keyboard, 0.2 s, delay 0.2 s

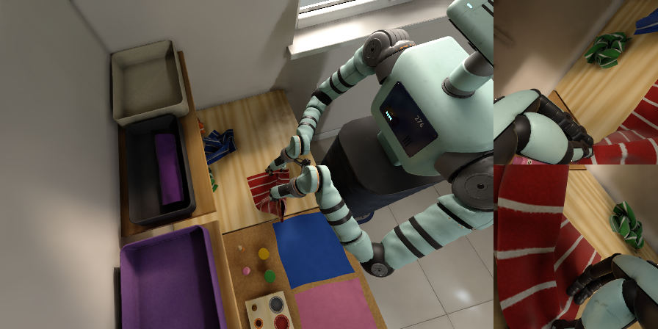R 72 940 366, 5 100 1, -96 5 -27, 29, tips 13 18 104, 18 60 105, 3 60 105. L 60 784 210, 0 100 0, 99 0 15, 0, tips 12 -33 105, 18 -38 104, 3 -41 105. Base. Camera 955, -6 92 40, 100 7 0

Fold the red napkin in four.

R> f3 middle 0 1 0
